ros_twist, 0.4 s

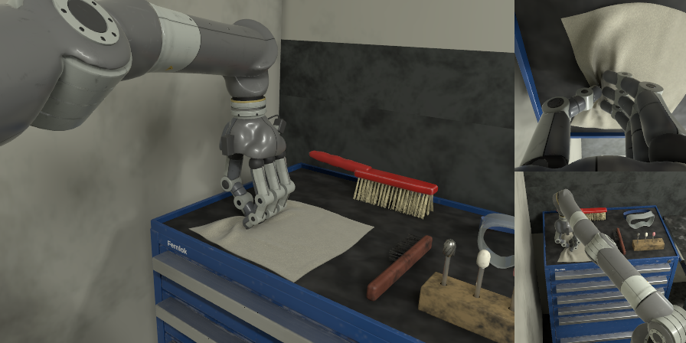R 342 -727 982, -5 -3 -100, -100 -2 5, 0, tips 0 -10 172, 30 13 176, 0 13 176, -30 11 176. Camera -162 -140 1321, 61 -72 -32, -76 -65 1

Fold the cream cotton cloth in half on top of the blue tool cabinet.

twist: {linear: {x: 0.004, y: 0.000, z: 0.000}, angular: {x: 0.00, y: 0.00, z: 0.00}}
gripper: {position: 0.000}
thumb: {thumb_x: 0.000, thumb_y: 0.007, thumb_z: -0.002}
index: {index_x: 0.000, index_y: -0.004, index_z: -0.002}
middle: {middle_x: 0.000, middle_y: -0.006, middle_z: -0.002}
ring: {ring_x: 0.000, ring_y: -0.007, ring_z: -0.001}
